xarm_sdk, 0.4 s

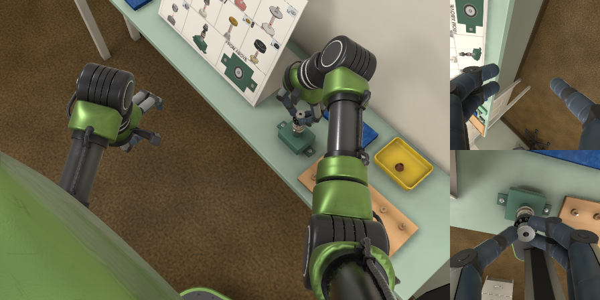R 578 25 999, -1 -1 -100, -6 -100 2, 10, tips 0 -15 145, 12 12 146, -12 12 145. L 393 299 1046, 57 7 -82, -82 10 -56, 60, tips 0 39 146, 12 -38 146, -12 -38 146. Base. Camera 71 -119 1867, 36 26 -89, 47 -88 -6
right.set_servo_cartesian([577.7, 24.8, 999.3, 179.1, 0.5, -3.7])
right.set_gripper_position(69)
right.move_thumb(0.0, -15.2, 144.6)
right.move_index(11.5, 12.3, 145.8)
right.move_middle(-11.5, 12.1, 145.0)
left.set_servo_cartesian([393.0, 299.3, 1046.2, -145.8, 6.7, -92.4])
left.set_gripper_position(404)
left.move_thumb(0.0, 39.1, 145.5)
left.move_index(11.5, -37.9, 146.2)
left.move_middle(-11.5, -37.9, 146.2)
base.move(0.0, 0.0, 0.0)

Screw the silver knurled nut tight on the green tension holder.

right.set_servo_cartesian([580.5, 24.2, 1000.5, 179.8, -0.1, -52.5])
right.set_gripper_position(0)
right.move_thumb(0.0, -7.2, 141.1)
right.move_index(11.5, 7.2, 143.8)
right.move_middle(-11.5, 8.0, 143.6)
left.set_servo_cartesian([393.1, 299.1, 1046.1, -145.7, 6.8, -92.3])
left.set_gripper_position(406)
left.move_thumb(0.0, 39.6, 145.5)
left.move_index(11.5, -38.9, 146.6)
left.move_middle(-11.5, -38.9, 146.6)
base.move(0.2, 0.0, 0.0)
